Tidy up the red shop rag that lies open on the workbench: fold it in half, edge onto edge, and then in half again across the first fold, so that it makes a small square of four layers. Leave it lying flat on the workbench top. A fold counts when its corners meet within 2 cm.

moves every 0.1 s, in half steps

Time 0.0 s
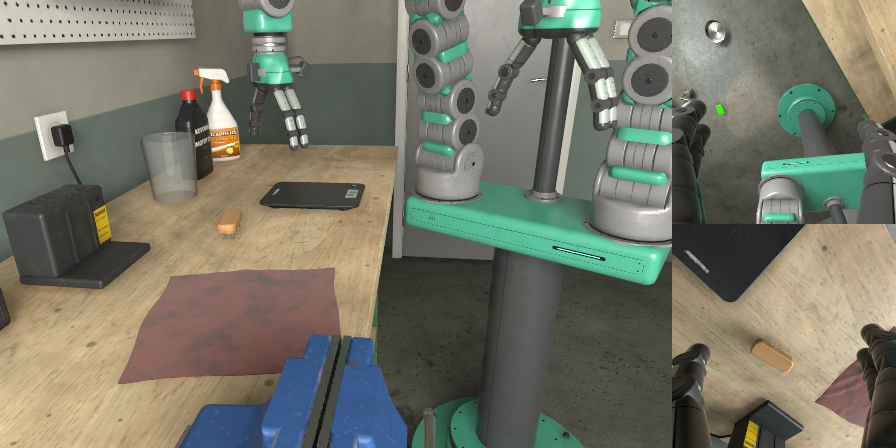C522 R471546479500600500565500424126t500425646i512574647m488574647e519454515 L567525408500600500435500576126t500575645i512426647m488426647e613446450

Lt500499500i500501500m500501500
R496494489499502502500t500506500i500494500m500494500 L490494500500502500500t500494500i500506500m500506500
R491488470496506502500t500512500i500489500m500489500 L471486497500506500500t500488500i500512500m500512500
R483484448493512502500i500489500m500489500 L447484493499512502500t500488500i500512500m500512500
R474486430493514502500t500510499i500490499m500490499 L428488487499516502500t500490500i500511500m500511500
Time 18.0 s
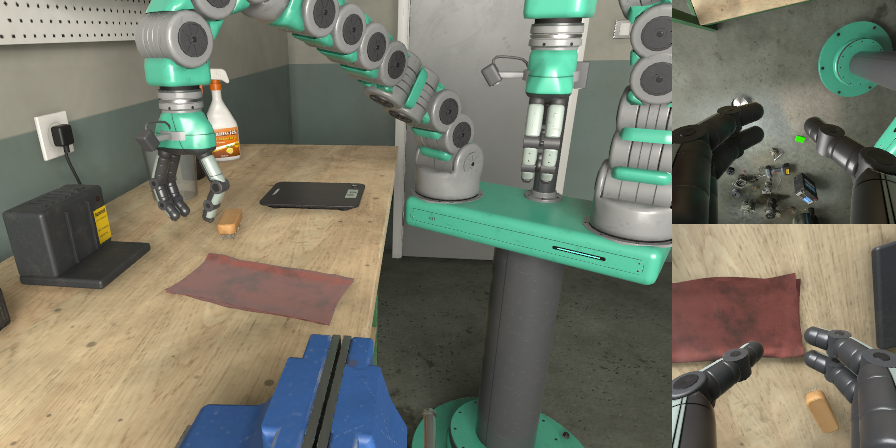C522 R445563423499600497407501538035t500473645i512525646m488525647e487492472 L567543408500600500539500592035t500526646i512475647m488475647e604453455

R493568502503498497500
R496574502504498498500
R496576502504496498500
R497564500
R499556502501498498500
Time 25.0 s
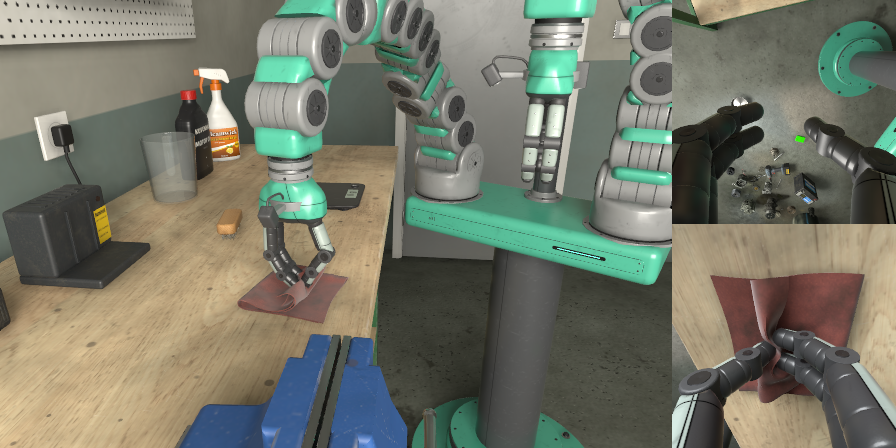C522 R485582406500600500405500530000t500485645i512499646m488499645e514493458 L567543408500600500539500592035t500526646i512475647m488475647e604453455

hold
hold
hold
R497482503
R492464506
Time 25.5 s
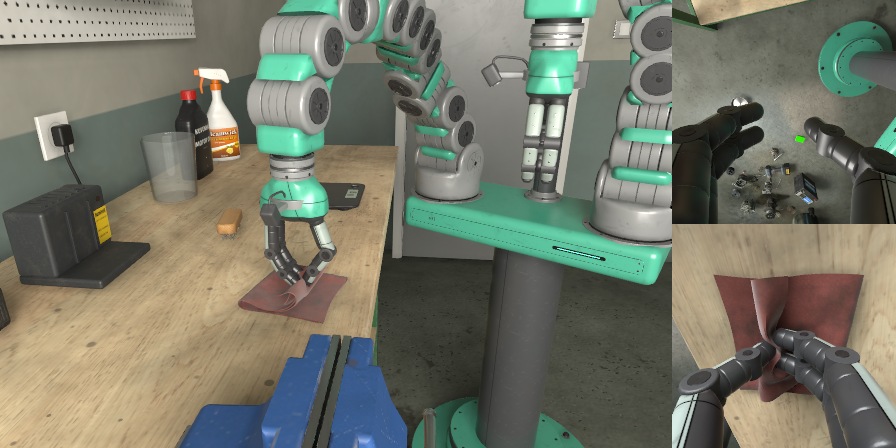C522 R485580406500600500404500529000t500485645i512499646m488499645e515492458 L567543408500600500539500592035t500526646i512475647m488475647e604453455

R478446511
R466438516
R453442523
R443454531
R433470531
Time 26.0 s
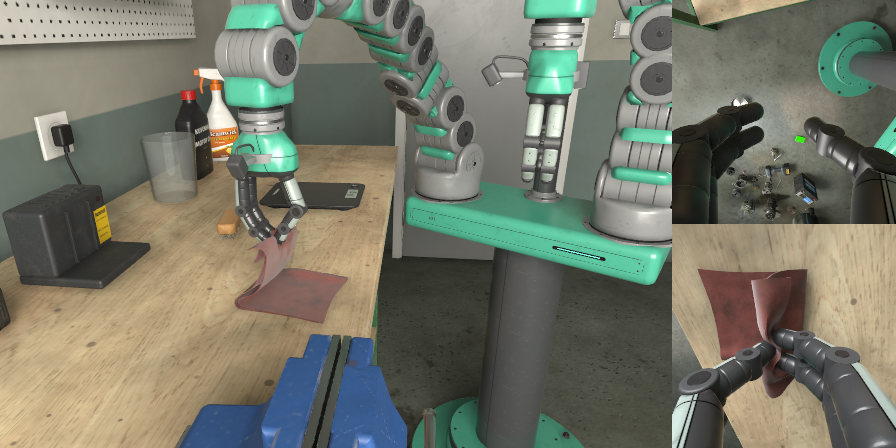C522 R475567411500600500404500529000t500485645i512499646m488499645e509486463 L567543408500600500539500592035t500526646i512475647m488475647e604453455

R433486531
R440506529501500498500
R452516520
R473514511
hold
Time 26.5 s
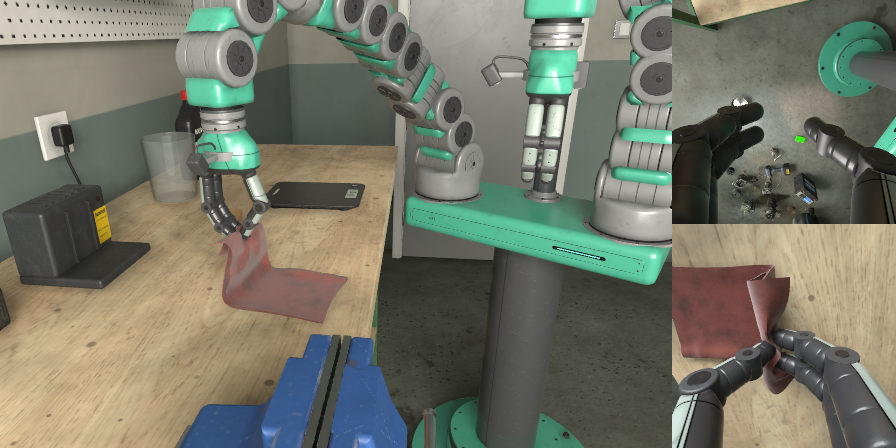C522 R462568417500600500404500529000t500485645i512499646m488499645e498489467 L567543408500600500539500592035t500526646i512475647m488475647e604453455

hold
hold
hold
hold
hold
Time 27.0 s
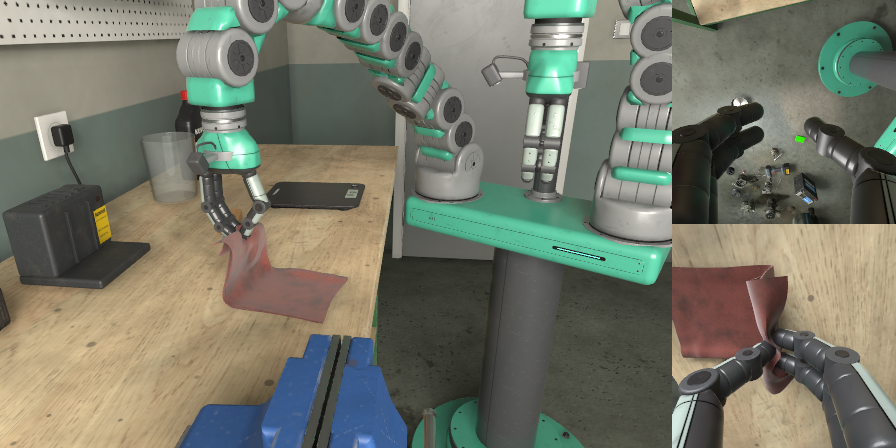C522 R462567417500600500404500529000t500485645i512499646m488499645e499489467 L567543408500600500539500592035t500526646i512475647m488475647e604453455

R514500493
R531502487
R549510481
R556518479
R559530478
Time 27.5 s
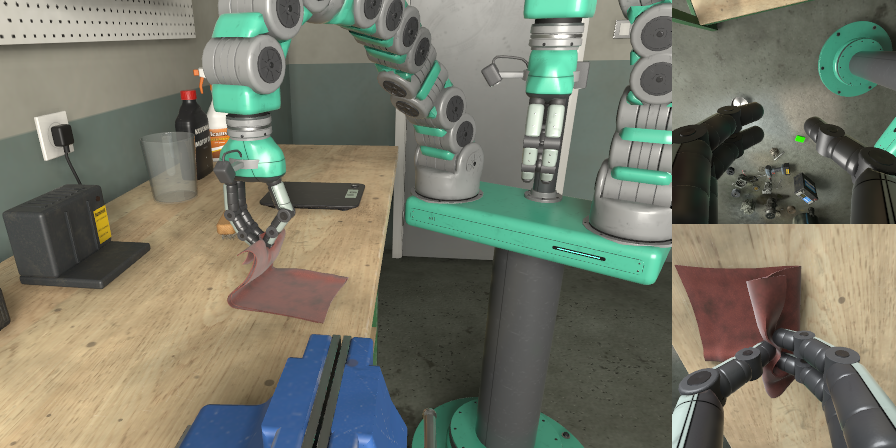C522 R472570413500600500404500529000t500485645i512499646m488499645e505488464 L567543408500600500539500592035t500526646i512475647m488475647e604453455

R555536477
R546540481
R540544486
R531540487
R522532492
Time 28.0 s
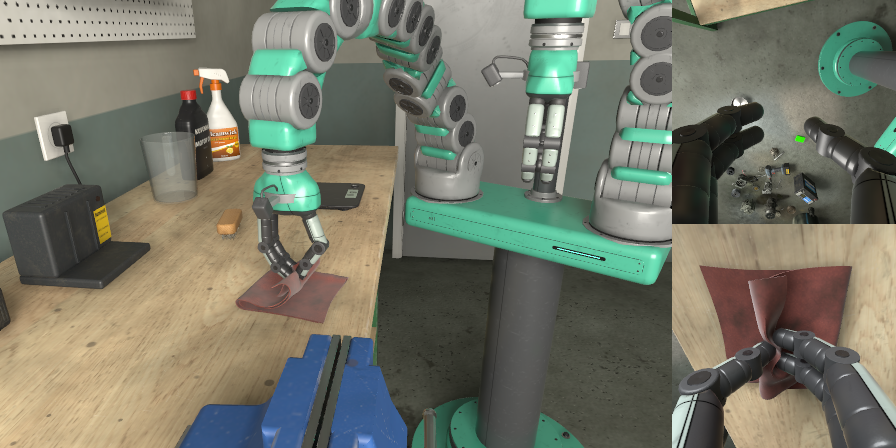C522 R483581408500600500404500529000t500485645i512499646m488499645e514490460 L567543408500600500539500592035t500526646i512475647m488475647e604453455

R513518497
R504506498
hold
hold
R508500496
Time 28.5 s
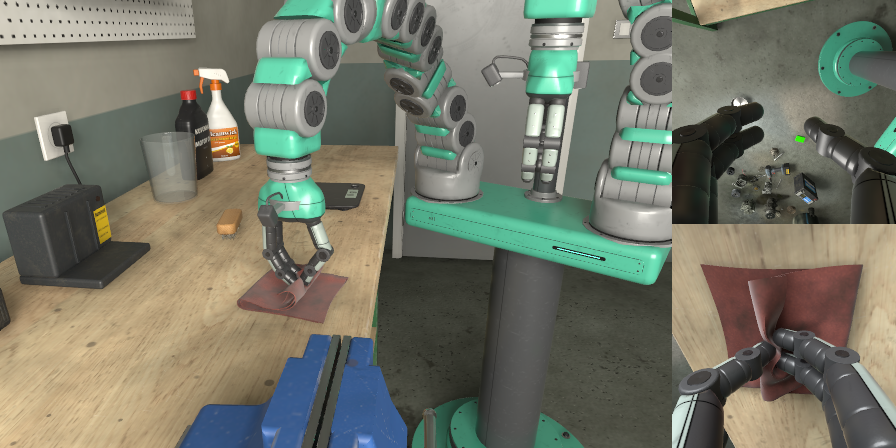C522 R484582408500600500404500529000t500485645i512499646m488499645e515491459 L567543408500600500539500592035t500526646i512475647m488475647e604453455

R514500493t500501499i500504500m500504500
R511498493498500493500t500492501i500519502m500520502
R501494498494500485500t500485501i500528501m500530501
R495488503492500475500t500485501i500523500m500527501
R492480504491500470500i500518500
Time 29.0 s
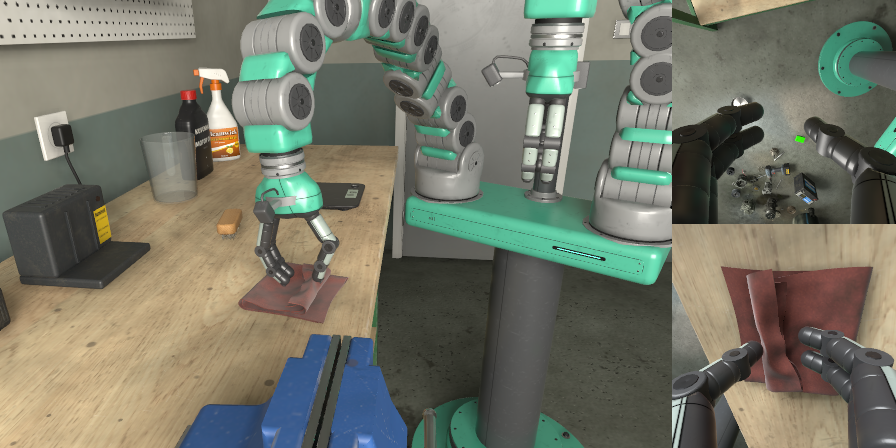C522 R485580407513599496405513529035t500471645i512523647m488525647e510491460 L567543408500600500539500592035t500526646i512475647m488475647e604453455

R483474505489500466500
R478474505489500466500
R485484506493500477500
hold
R500498500
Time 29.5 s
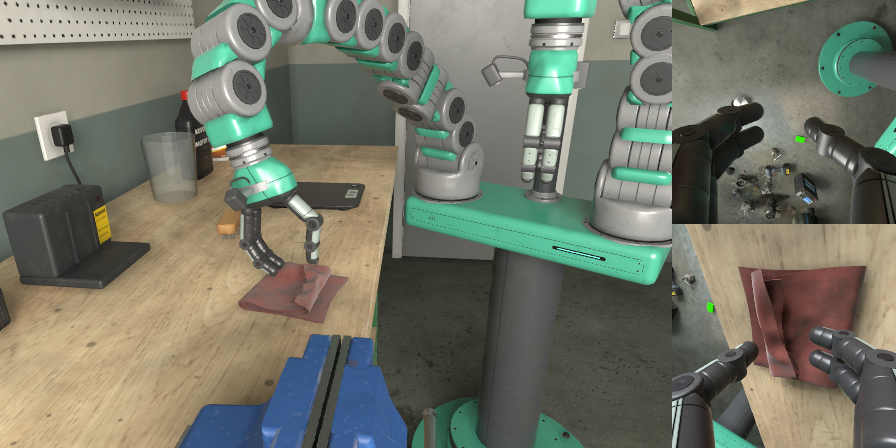C522 R483576408531594491410533528044t500469645i512530647m488530647e495494465 L567543408500600500539500592035t500526646i512475647m488475647e604453455

hold
R501500498498502499500
R510506490496508489500
R521512484494514479500
R527518483494510479500
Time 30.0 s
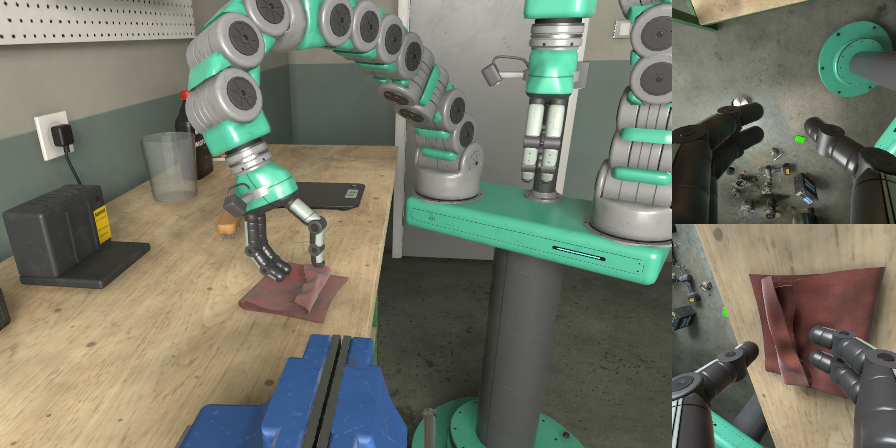C522 R486577406539591485415542532044t500469645i512530647m488530647e493496466 L567543408500600500539500592035t500526646i512475647m488475647e604453455

R524520486494504485500
R523520491
R522514492498500496500
R523506491
R526502487
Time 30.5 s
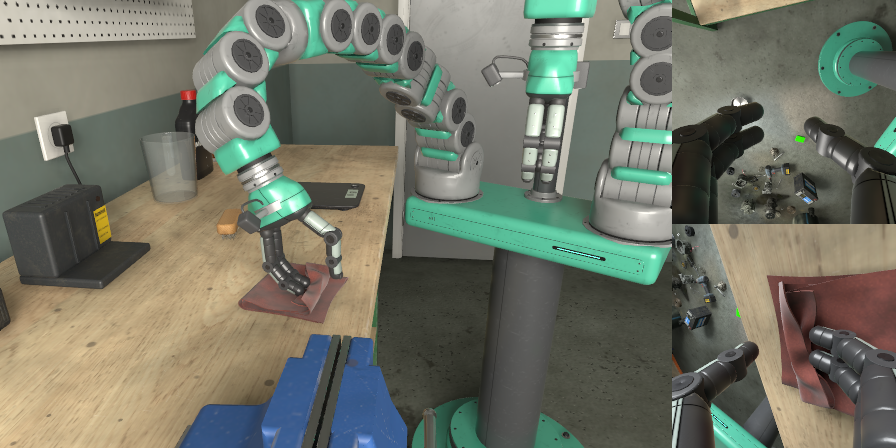C522 R492581403544588483418547531044t500469645i512530647m488530647e493498465 L567543408500600500539500592035t500526646i512475647m488475647e604453455

R529500487
R527498489
R518498494
hold
hold
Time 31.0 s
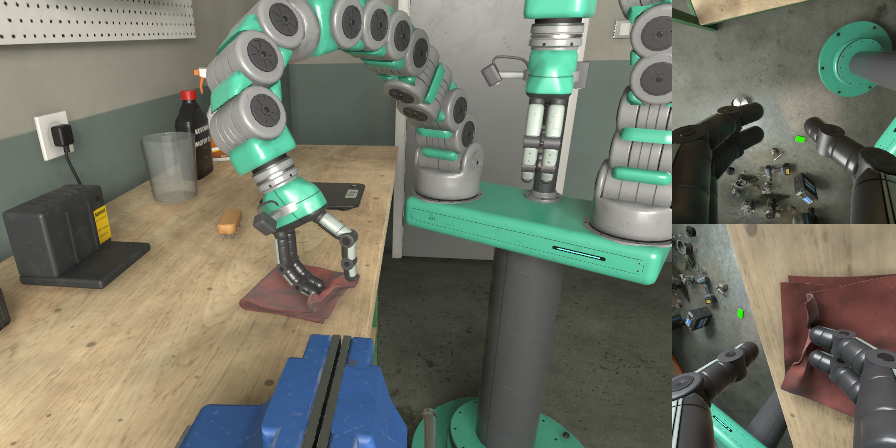C522 R497581401544588483418547532043t500469645i512530647m488530647e497497463 L567543408500600500539500592035t500526646i512475647m488475647e604453455

hold
hold
hold
R511500493
R521500486m500501500
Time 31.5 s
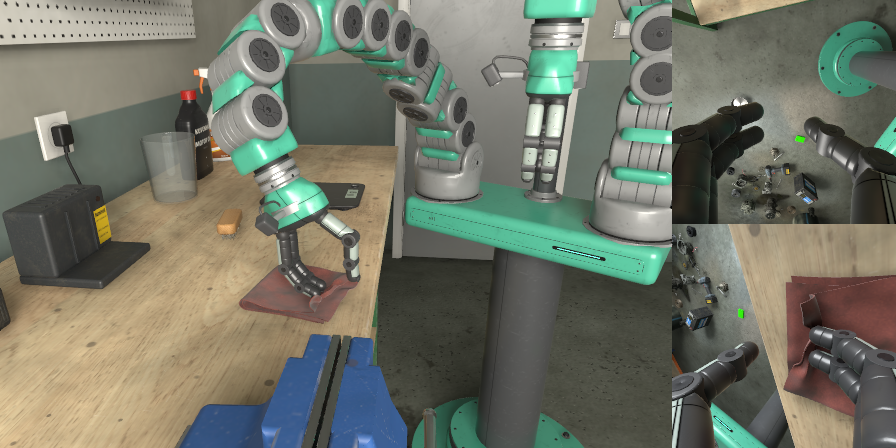C522 R498581400544588483418547531043t500469645i512530647m488530647e498497463 L567543408500600500539500592035t500526646i512475647m488475647e604453455

R530500483
R527498483
R525492485
R520486488
R509474495500500503500
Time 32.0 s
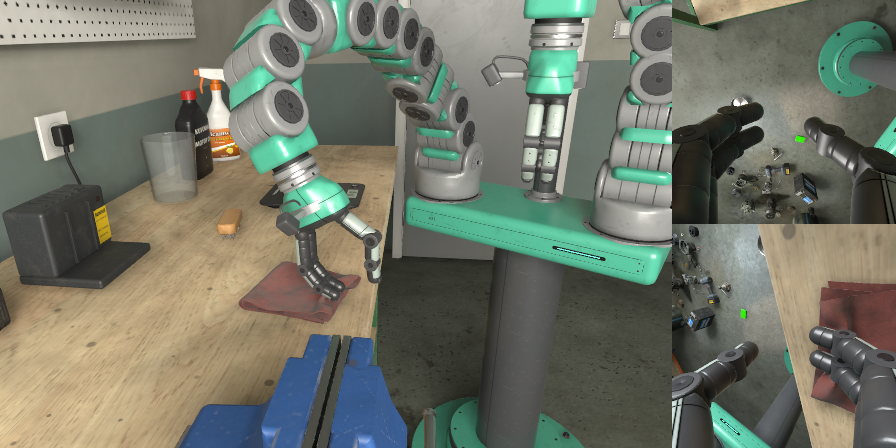C522 R504579397544588483417547531044t500469645i512530647m488530647e502496460 L567543408500600500539500592035t500526646i512475647m488475647e604453455

R495466503502500504500
R473468517503500505500
R449476531504500508500
R431490540504500511500
R425504544504500511500
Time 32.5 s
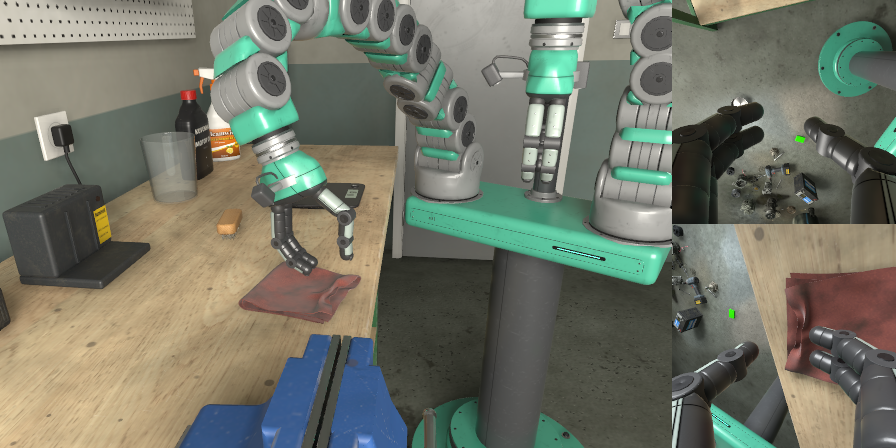C522 R493573404537592486414540533044t500469645i512530647m488530647e500491464 L567543408500600500539500592035t500526646i512475647m488475647e604453455

R433516541504500511500
R442520536505500509500
R466516519
R486506507
hold
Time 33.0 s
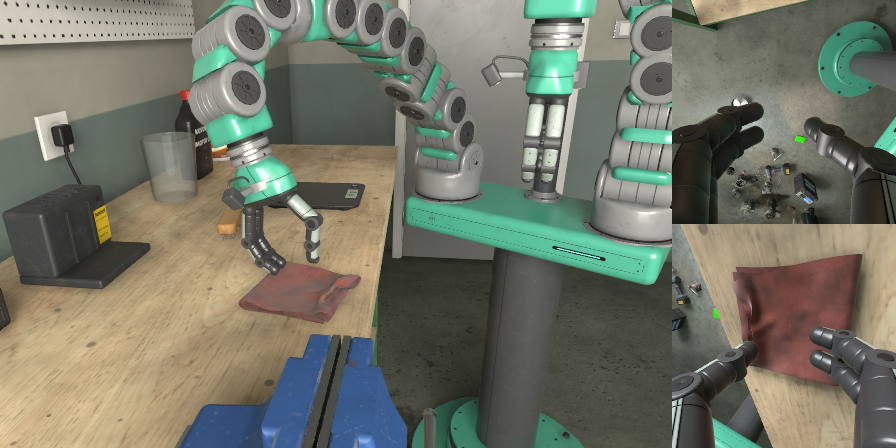C522 R483576409533594488412535534044t500469645i512530647m488530647e495493467 L567543408500600500539500592035t500526646i512475647m488475647e604453455

hold
R497512495
R493522489
R493524489
R495518493
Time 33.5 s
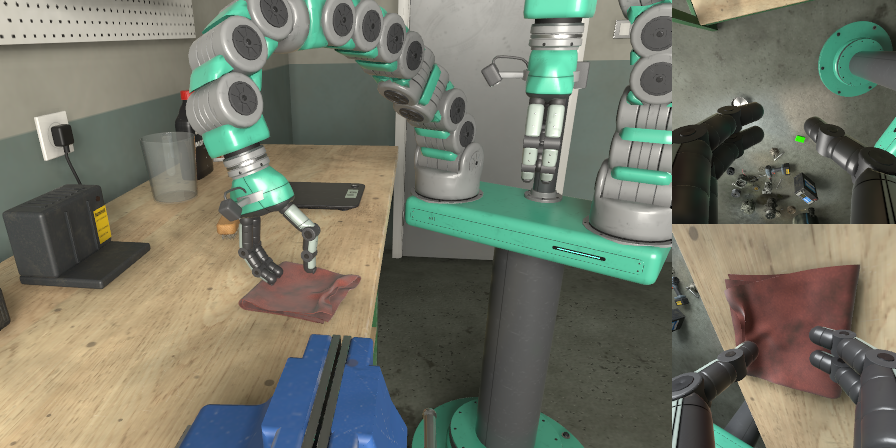C522 R482579408532594488412534534044t500469645i512530647m488530647e494495465 L567543408500600500539500592035t500526646i512475647m488475647e604453455

R493512499
R489506504
R486502504
R486500504
hold
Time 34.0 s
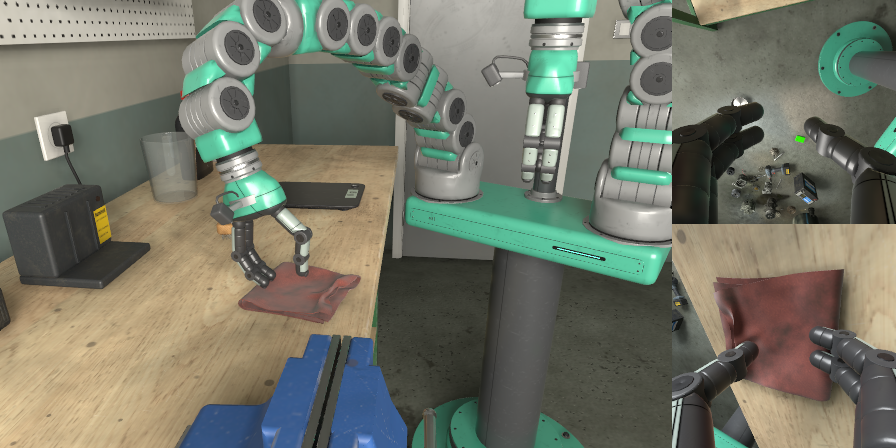C522 R479581409532594488412534534044t500469645i512530647m488530647e492497466 L567543408500600500539500592035t500526646i512475647m488475647e604453455

hold
hold
R501502498
R500506500
R496506502
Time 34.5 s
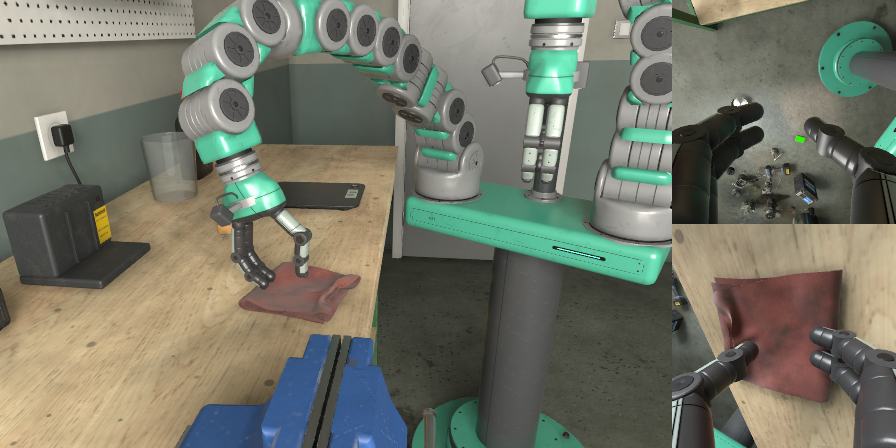C522 R479582409532594488412534534044t500469645i512530647m488530647e492497466 L567543408500600500539500592035t500526646i512475647m488475647e604453455

R490502502
R487500503
R487500503
R493500502
hold
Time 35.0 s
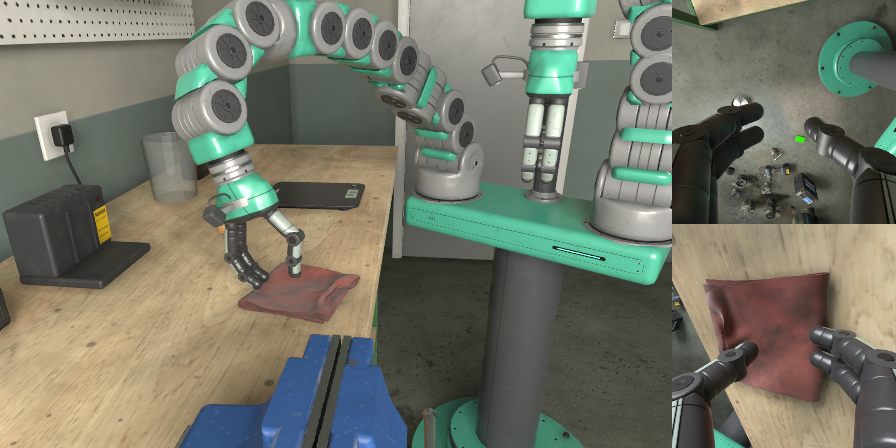C522 R476582409532594488412534534044t500469645i512530647m488530647e490499466 L567543408500600500539500592035t500526646i512475647m488475647e604453455

hold
R497488497
R497478495
R500476484
R506482474e498510490
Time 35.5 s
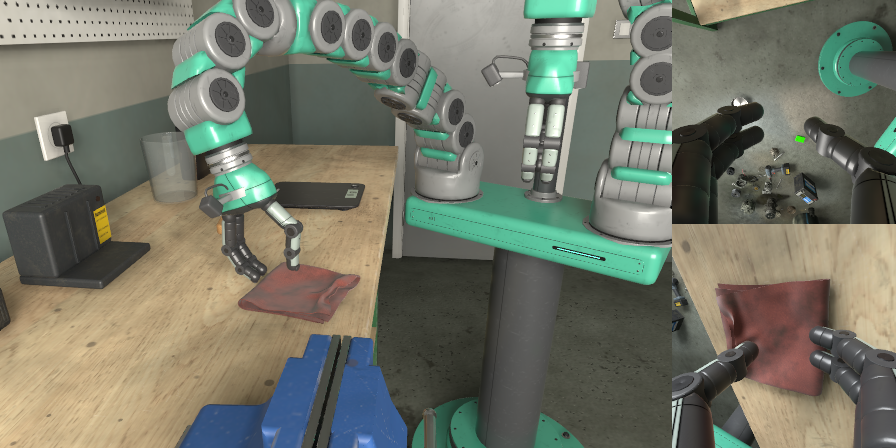C522 R476578407532594488412534534044t500469645i512530647m488530647e490498465 L567543408500600500539500592035t500526646i512475647m488475647e604453455

R512494466e500518484
R515508466e502520481
R514522473e504520483
R503526487e499518492
R494518498e496512499
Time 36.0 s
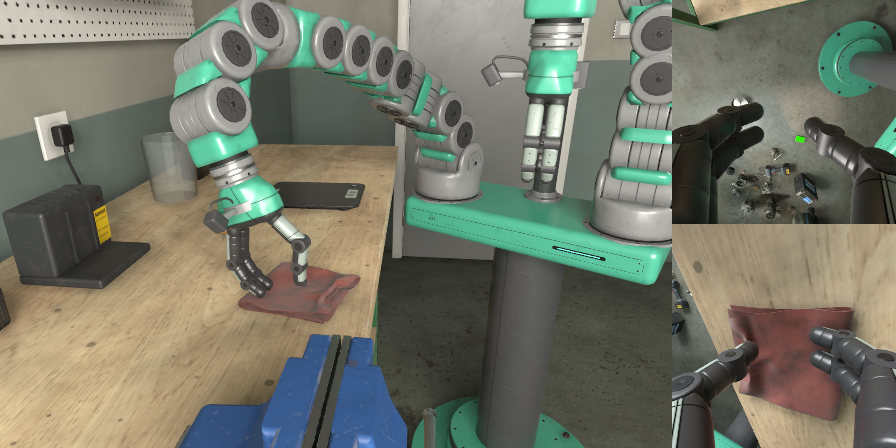C522 R479581401532594488412534534044t500469645i512530647m488530647e490504461 L567543408500600500539500592035t500526646i512475647m488475647e604453455

R487508503e492506504
R483502505e489504507
R482500506e486506507
R481500505
R481498505
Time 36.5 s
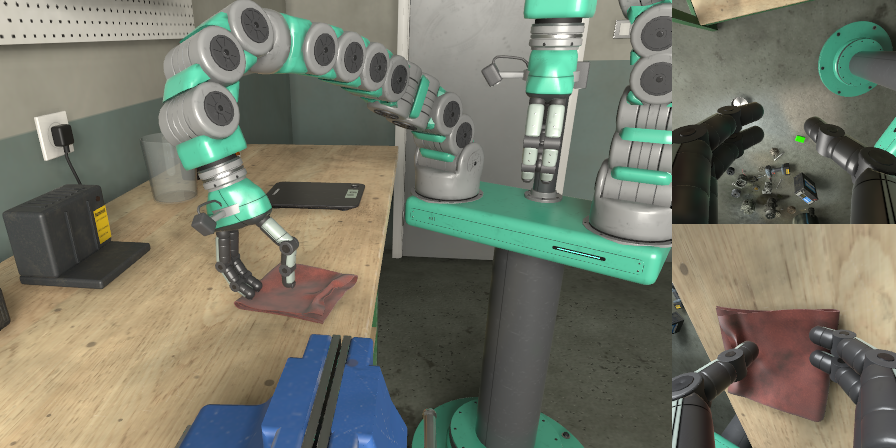C522 R474582402532594488412534534044t500469645i512530647m488530647e487506462 L567543408500600500539500592035t500526646i512475647m488475647e604453455

R486490504
R492478501499502502500
R498464493501500506500
R502454488502500507500
R503466490
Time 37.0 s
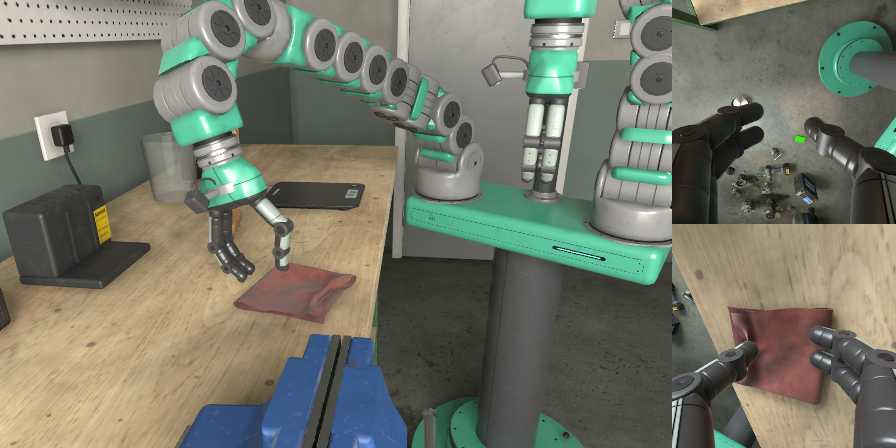C522 R473573401529595488411531534044t500469645i512530647m488530647e487505461 L567543408500600500539500592035t500526646i512475647m488475647e604453455

hold
R500502500500500500500
hold
R500496500
R499476504500500503500
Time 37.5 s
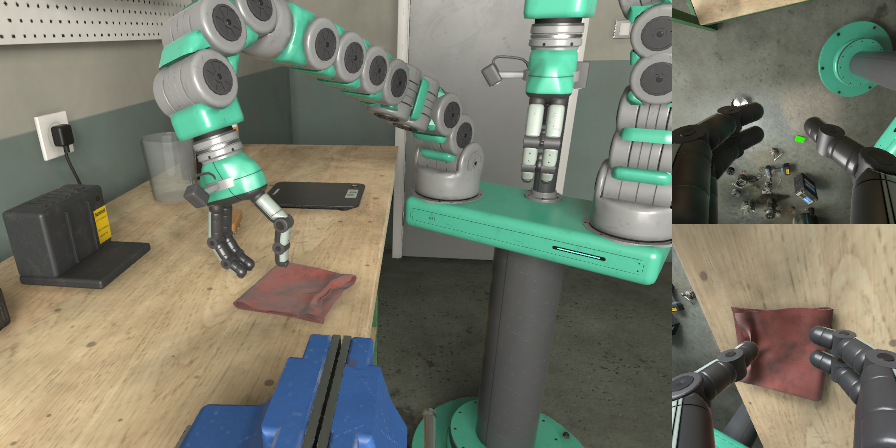C522 R473572401529595489411531534044t500469645i512530647m488530647e487504461 L567543408500600500539500592035t500526646i512475647m488475647e604453455

R501452511501500508500
R501432527502500510500
R500426544505500509500
R498430566508500509500
R501438578507500511500
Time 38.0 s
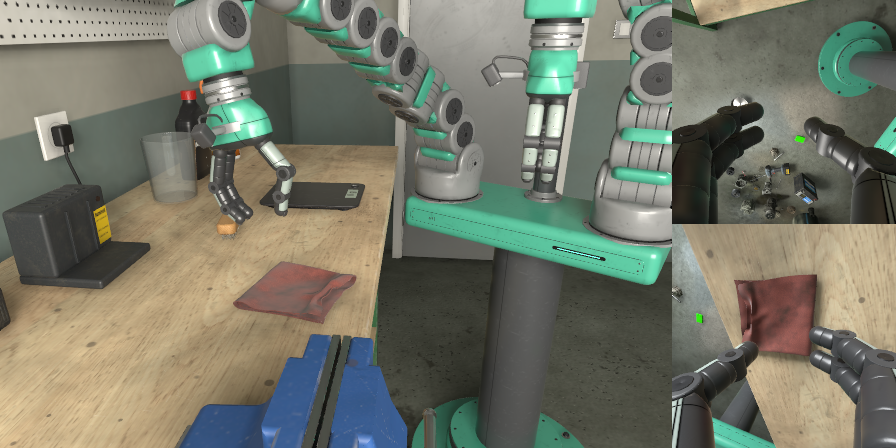C522 R473555412520598491409522535044t500469645i512530647m488530647e494489468 L567543408500600500539500592035t500526646i512475647m488475647e604453455

R499446587507500511500
R499454592507498511500
R500466598507498511500
R500472601508500512500
R497476601508500512500
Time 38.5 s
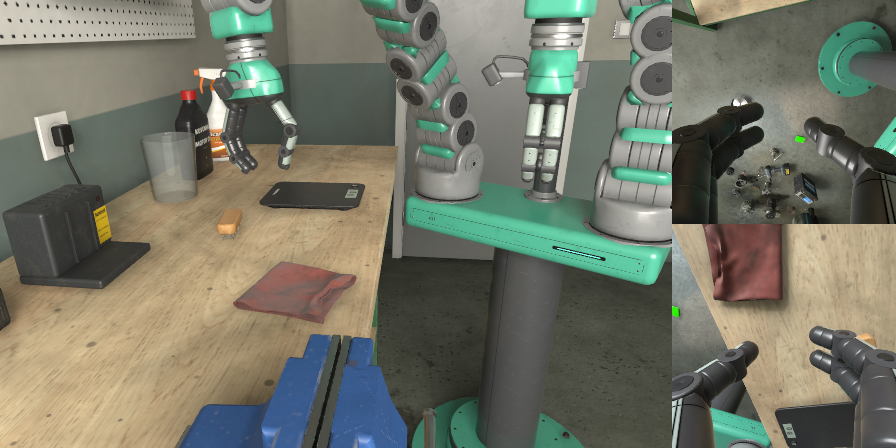C522 R472546437509599496407510536044t500469645i512530647m488530647e506469484 L567543408500600500539500592035t500526646i512475647m488475647e604453455

R500482601507500511500
R499488592507500511500
R500492585507498511500
R498496566506498508500
R500498547503500505500
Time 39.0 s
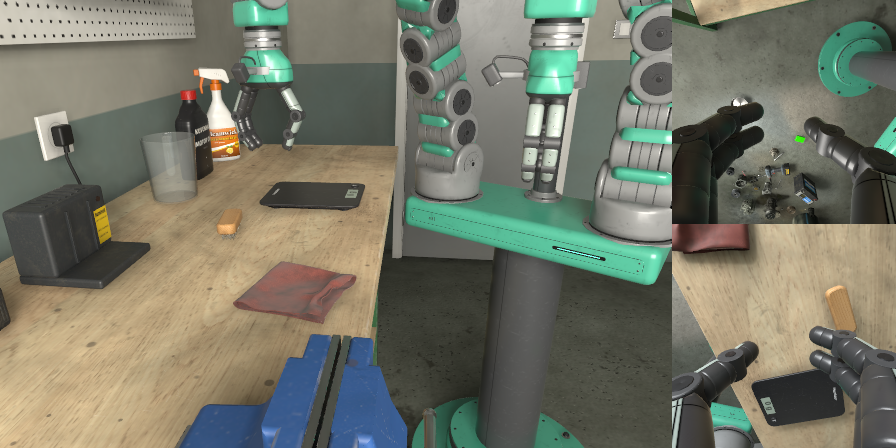C522 R471543458501600499407501536044t500469645i512530647m488530647e518459498 L567543408500600500539500592035t500526646i512475647m488475647e604453455

R500500526
hold
hold
hold
hold
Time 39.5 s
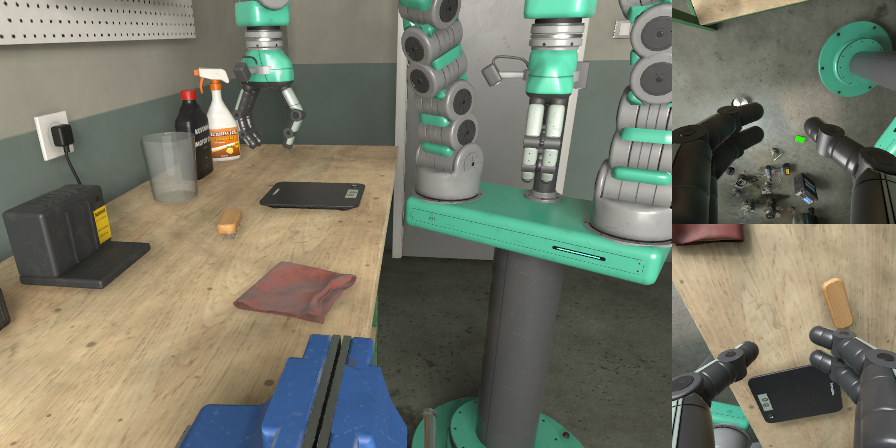C522 R471543460500600500407500536044t500469645i512530647m488530647e519458499 L567543408500600500539500592035t500526646i512475647m488475647e604453455

hold
hold
hold
hold
hold
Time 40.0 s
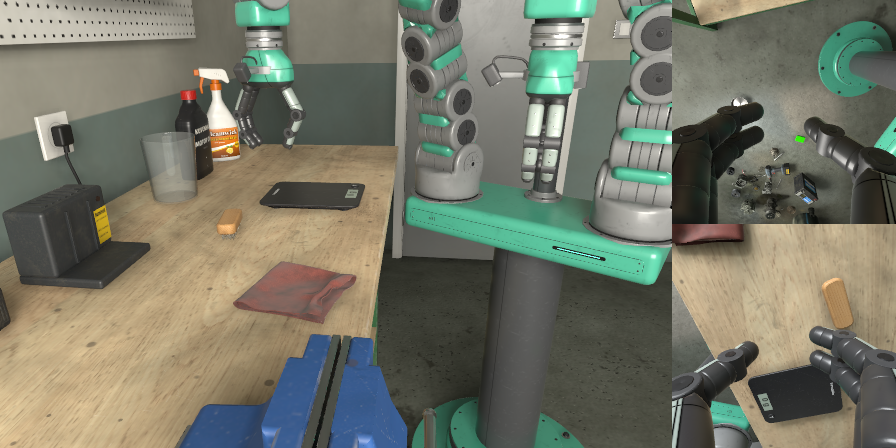C522 R471543460500600500407500536044t500469645i512530647m488530647e519458499 L567543408500600500539500592035t500526646i512475647m488475647e604453455

hold
hold
hold
hold
hold
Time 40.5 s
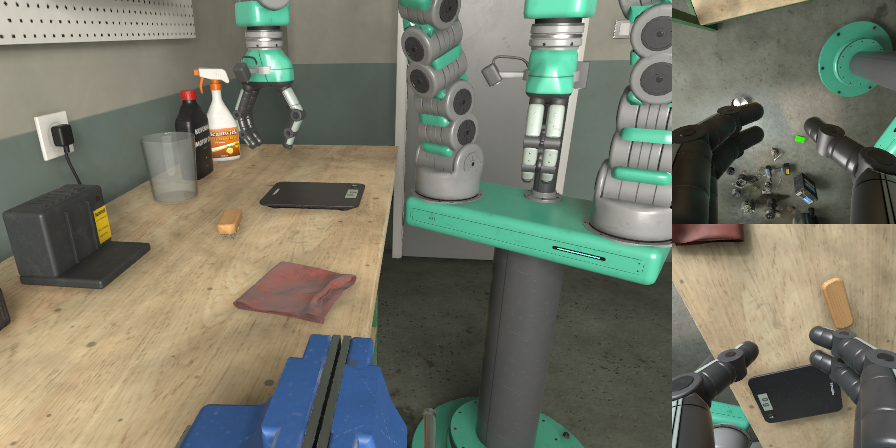C522 R471543460500600500407500536044t500469645i512530647m488530647e519458499 L567543408500600500539500592035t500526646i512475647m488475647e604453455

done
